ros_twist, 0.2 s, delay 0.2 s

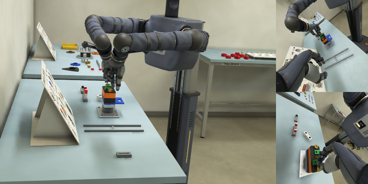R 438 8 1036, 1 1 -100, -87 -50 -1, 9, tips 15 34 124, 24 57 125, 6 57 125, -10 42 56, -22 42 51. L 582 292 1087, 0 0 -100, 34 94 0, 26, tips 14 -26 124, 24 -67 125, 6 -67 125, -10 -40 66, -22 -39 60. Base. Camera 1465 1550 1490, -60 -76 -27, -79 60 8

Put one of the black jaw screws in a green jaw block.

right_twist: {linear: {x: -0.001, y: 0.000, z: -0.002}, angular: {x: 0.00, y: 0.00, z: 0.00}}
right_gripper: {position: 0.000}
right_thumb: {thumb_x: 0.000, thumb_y: 0.000, thumb_z: 0.000}
right_index: {index_x: 0.000, index_y: 0.000, index_z: 0.000}
right_middle: {middle_x: 0.000, middle_y: 0.000, middle_z: 0.000}
right_ring: {ring_x: 0.000, ring_y: 0.000, ring_z: 0.000}
right_little: {little_x: 0.000, little_y: 0.000, little_z: 0.000}
left_twist: {linear: {x: 0.000, y: 0.000, z: 0.000}, angular: {x: 0.00, y: 0.00, z: 0.00}}
left_gripper: {position: 0.026}
left_thumb: {thumb_x: 0.000, thumb_y: 0.000, thumb_z: 0.000}
left_index: {index_x: 0.000, index_y: 0.000, index_z: 0.000}
left_middle: {middle_x: 0.000, middle_y: 0.000, middle_z: 0.000}
left_ring: {ring_x: 0.000, ring_y: 0.000, ring_z: 0.000}
left_little: {little_x: 0.000, little_y: 0.000, little_z: 0.000}
cmd_vel: {linear: {x: 0.000, y: 0.000}, angular: {z: 0.00}}
